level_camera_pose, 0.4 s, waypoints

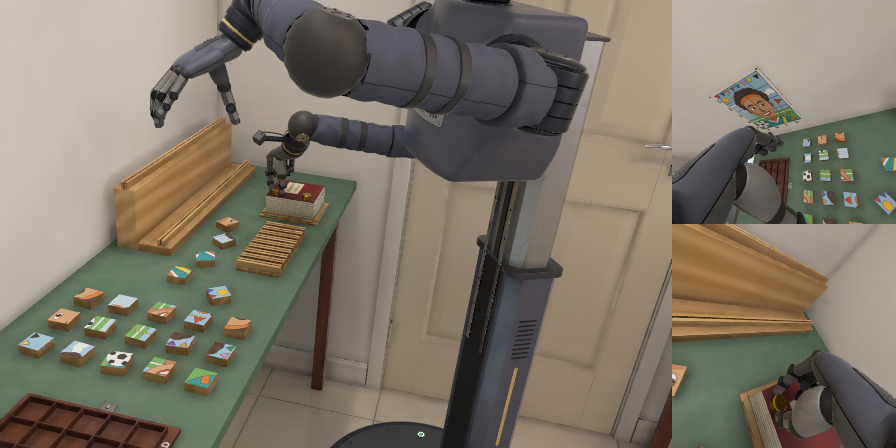R -104 612 1501, 0 100 0, -46 0 89, 6, tips 6 31 125, 23 59 126, 6 45 69, -10 41 62, -21 41 56. L -198 288 979, 0 100 0, 97 0 26, 96, tips 15 12 123, 21 -106 124, 4 -106 125, -13 -107 122, -28 -104 102. Base. Camera 1470, 3 42 91, 100 -8 0
R474653625500600500454500589006t500500500i500500500m500500500r500500500l500500500 L450572495500600500597500526096t500500500i500500500m500500500r500500500l500500500 B500500500

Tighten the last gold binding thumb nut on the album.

R474653625500600500454500589000t511502499i493498498l500500499
